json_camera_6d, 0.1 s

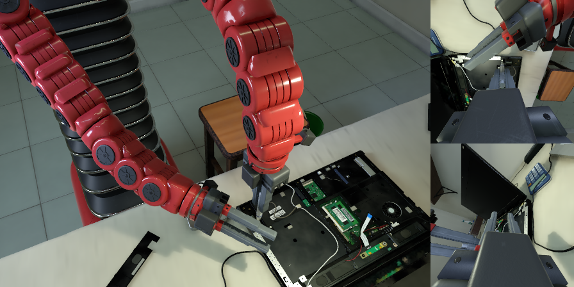R 97 183 705, 89 43 -17, -30 82 49, 24. L 90 117 740, 2 65 76, -56 -62 55, 10. Camera 763, -1 -66 -75
{"right": {"position": [0.097, 0.183, 0.705], "rotation": [-0.352, 0.385, -0.853, -0.303, 0.816, 0.493], "gripper": 0.024}, "left": {"position": [0.090, 0.117, 0.740], "rotation": [-0.826, 0.435, -0.358, -0.564, -0.619, 0.546], "gripper": 0.010}}

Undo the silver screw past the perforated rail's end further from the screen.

{"right": {"position": [0.097, 0.183, 0.705], "rotation": [-0.352, 0.385, -0.853, -0.303, 0.816, 0.493], "gripper": 0.024}, "left": {"position": [0.089, 0.118, 0.740], "rotation": [-0.997, -0.054, 0.062, 0.081, -0.756, 0.650], "gripper": 0.000}}
